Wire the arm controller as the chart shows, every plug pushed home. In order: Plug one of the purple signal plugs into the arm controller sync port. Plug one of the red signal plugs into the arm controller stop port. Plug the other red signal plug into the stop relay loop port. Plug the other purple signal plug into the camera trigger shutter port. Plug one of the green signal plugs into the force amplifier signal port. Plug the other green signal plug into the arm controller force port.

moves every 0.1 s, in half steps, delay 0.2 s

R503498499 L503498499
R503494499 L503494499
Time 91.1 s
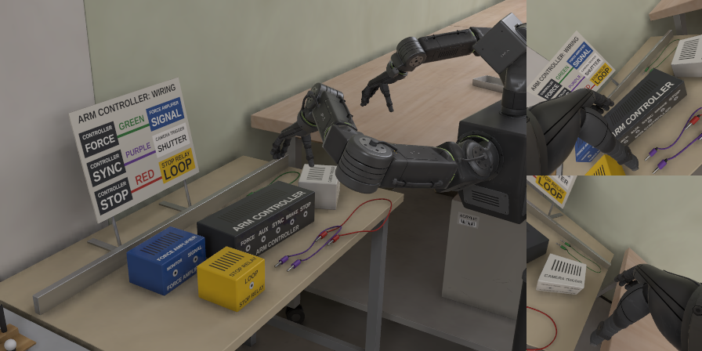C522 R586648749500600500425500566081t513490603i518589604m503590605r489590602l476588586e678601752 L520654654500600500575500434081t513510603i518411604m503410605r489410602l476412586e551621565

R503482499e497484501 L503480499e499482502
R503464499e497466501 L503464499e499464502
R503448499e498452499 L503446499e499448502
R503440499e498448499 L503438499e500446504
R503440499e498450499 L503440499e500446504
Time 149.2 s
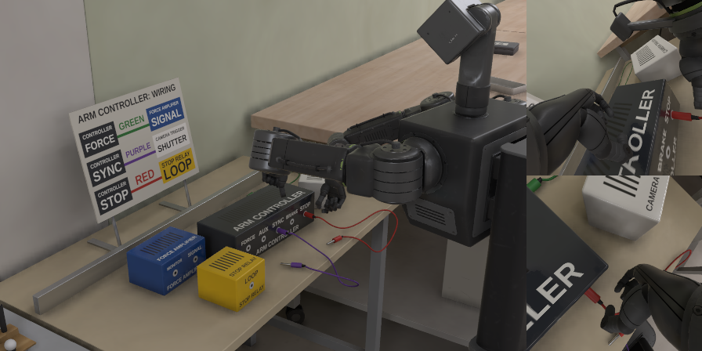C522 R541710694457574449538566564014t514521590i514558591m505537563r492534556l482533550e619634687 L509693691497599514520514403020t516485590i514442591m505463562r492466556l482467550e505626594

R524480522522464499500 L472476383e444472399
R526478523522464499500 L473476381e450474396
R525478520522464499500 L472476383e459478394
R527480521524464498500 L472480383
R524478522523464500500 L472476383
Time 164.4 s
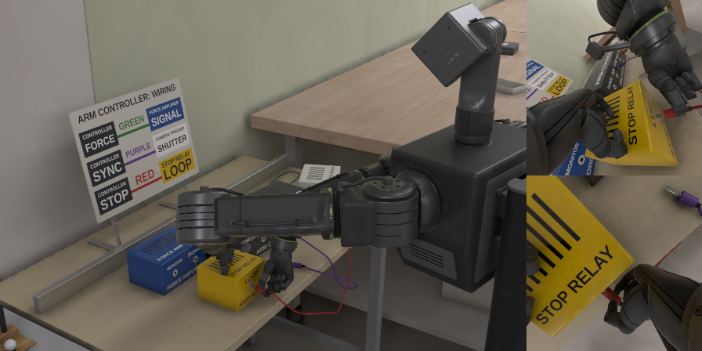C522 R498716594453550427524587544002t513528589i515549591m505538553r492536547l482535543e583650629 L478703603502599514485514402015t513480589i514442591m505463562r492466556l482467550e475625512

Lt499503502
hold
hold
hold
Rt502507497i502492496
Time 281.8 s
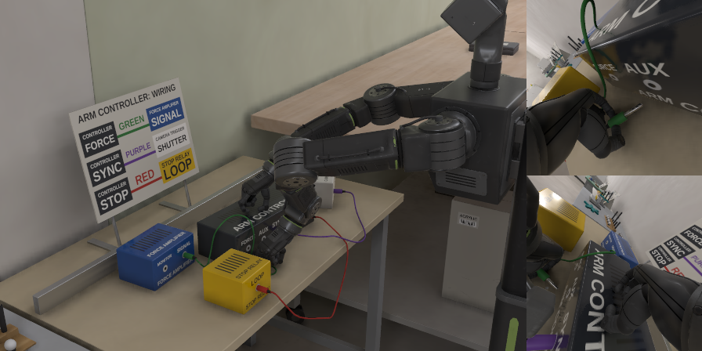C522 R492700672488599494411487456014t514521589i514558592m505537563r492533555l482533550e583634707 L503725640500600500588500547002t514472589i516452591m506462553r492466548l482465543e517632595

L506482485516482481500
L505484484519478476500
L503488483521476473500
L502490480522474471500
L504490481524474472500
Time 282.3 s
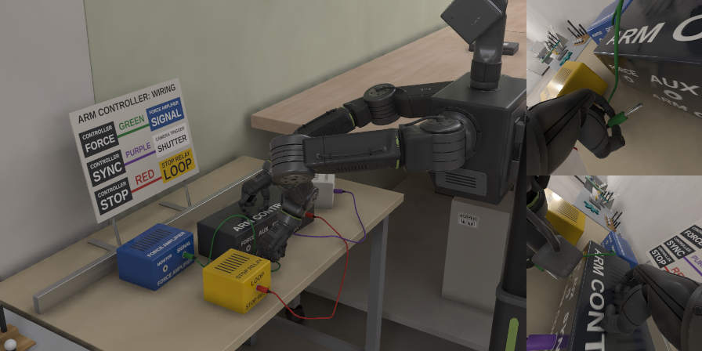C522 R492700672488599494411487456014t514521589i514558592m505537563r492533555l482533550e583634707 L505720637509599509582487555002t514472589i516452591m506462553r491465547l482465543e515628587

L504492481524474472500
Rt499496505 L503492483523476474500
L502494485519478476500t503487494i502514491r500499499l500499500
L502494489516482481500
L502496492510488487500
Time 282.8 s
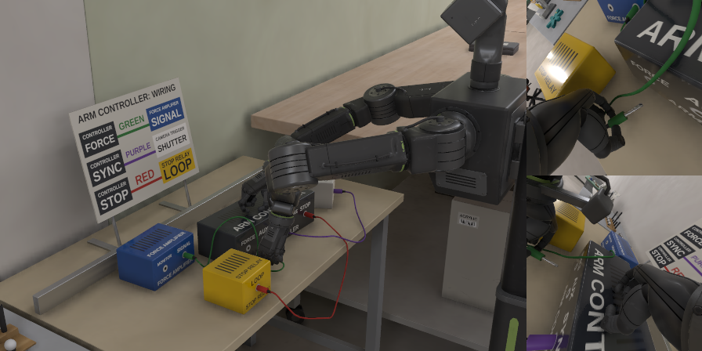C522 R492700672488599494411487456014t514521589i514558592m505537563r492533555l482533550e583634707 L506717634526592529564461566002t514472589i516452591m506462553r491465547l482465543e515627573

L500498496507494492500
hold
Rt500496504
hold
hold
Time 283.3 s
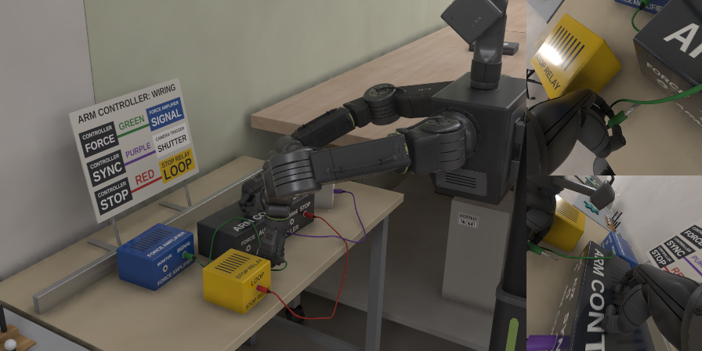C522 R492700672488599494411487456014t513521590i514558592m505537563r492533555l482533550e583634707 L507716632531586539554450567002t515472589i515452591m506462553r491464547l481464543e516628567

hold
hold
L502502501
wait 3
L488502512501496503500e497498517
L476502521502494504500
L468502530503494507500
L465502531503494507500
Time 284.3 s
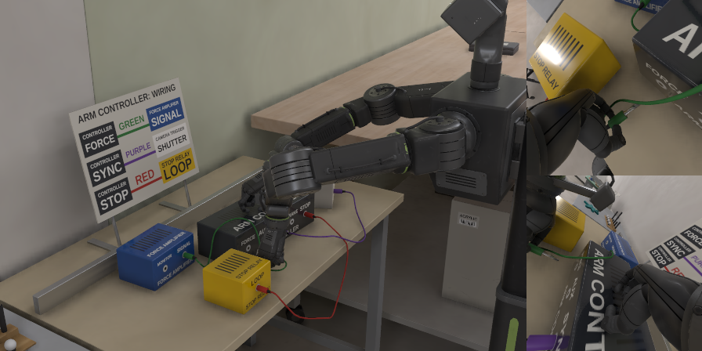C522 R492700672488599494411487456014t514521589i514558592m505537563r492533555l482533550e583634707 L506716633530586540554450568002t515472589i515452591m506462553r491464547l481464543e516628568

L470502526
L477502519502496504500
L482502515
Rt500497504 L484500511
L490500508
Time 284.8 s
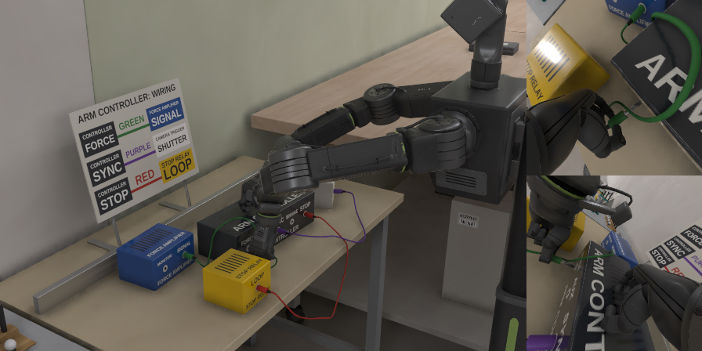C522 R491700672488599494411487456014t514521589i514558592m505537563r492533555l482533550e583634707 L500717639526587543553450569002t515472589i515452591m506462553r491464547l481464543e515629574

hold
hold
hold
L492500505500502500500
L487500511
L483502513
